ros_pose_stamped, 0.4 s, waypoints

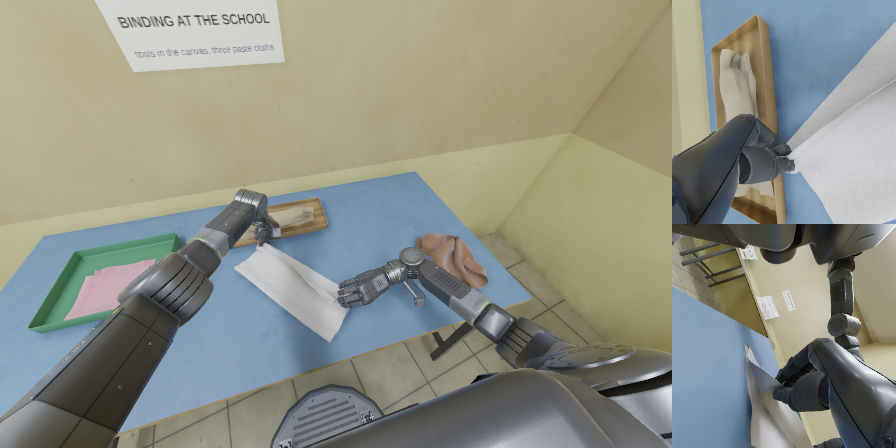R 343 -128 45, 23 73 -64, -53 64 55, 0, tips 14 39 125, 21 53 126, 4 52 127, -12 47 121, -27 49 110. L 627 87 44, -2 51 -86, -58 70 43, 0, tips 16 -44 125, 22 -55 127, 4 -49 126, -13 -47 122, -28 -49 109. Base. Camera 70 -24 673, 66 -19 -73, -27 -96 0
right_pose: {position: {x: 0.3431, y: -0.1279, z: 0.0453}, orientation: {x: -0.213, y: 0.880, z: 0.365, w: 0.217}}
right_gripper: {position: 0.0000}
right_thumb: {thumb_x: 0.0140, thumb_y: 0.0394, thumb_z: 0.1254}
right_index: {index_x: 0.0212, index_y: 0.0526, index_z: 0.1257}
right_middle: {middle_x: 0.0039, middle_y: 0.0524, middle_z: 0.1272}
right_ring: {ring_x: -0.0123, ring_y: 0.0468, ring_z: 0.1212}
right_little: {little_x: -0.0271, little_y: 0.0489, little_z: 0.1096}
left_pose: {position: {x: 0.6270, y: 0.0872, z: 0.0444}, orientation: {x: -0.295, y: 0.918, z: 0.255, w: 0.070}}
left_gripper: {position: 0.0000}
left_thumb: {thumb_x: 0.0160, thumb_y: -0.0445, thumb_z: 0.1252}
left_index: {index_x: 0.0221, index_y: -0.0550, index_z: 0.1269}
left_middle: {middle_x: 0.0040, middle_y: -0.0488, middle_z: 0.1263}
left_ring: {ring_x: -0.0128, ring_y: -0.0467, ring_z: 0.1220}
left_little: {little_x: -0.0280, little_y: -0.0488, little_z: 0.1094}
base: {forward: 0.0000, left: 0.0000, turn_left: 0.000}

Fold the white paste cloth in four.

right_pose: {position: {x: 0.3445, y: -0.1304, z: 0.0413}, orientation: {x: -0.213, y: 0.881, z: 0.364, w: 0.216}}
right_thumb: {thumb_x: 0.0166, thumb_y: 0.0583, thumb_z: 0.1188}
right_index: {index_x: 0.0205, index_y: 0.0438, index_z: 0.1225}
right_middle: {middle_x: 0.0047, middle_y: 0.0437, middle_z: 0.1233}
right_ring: {ring_x: -0.0122, ring_y: 0.0475, ring_z: 0.1220}
right_little: {little_x: -0.0270, little_y: 0.0489, little_z: 0.1096}
left_pose: {position: {x: 0.6283, y: 0.0847, z: 0.0404}, orientation: {x: -0.294, y: 0.918, z: 0.258, w: 0.071}}
left_thumb: {thumb_x: 0.0164, thumb_y: -0.0629, thumb_z: 0.1182}
left_index: {index_x: 0.0204, index_y: -0.0427, index_z: 0.1226}
left_middle: {middle_x: 0.0044, middle_y: -0.0432, middle_z: 0.1230}
left_ring: {ring_x: -0.0128, ring_y: -0.0466, ring_z: 0.1220}
left_little: {little_x: -0.0279, little_y: -0.0487, little_z: 0.1094}
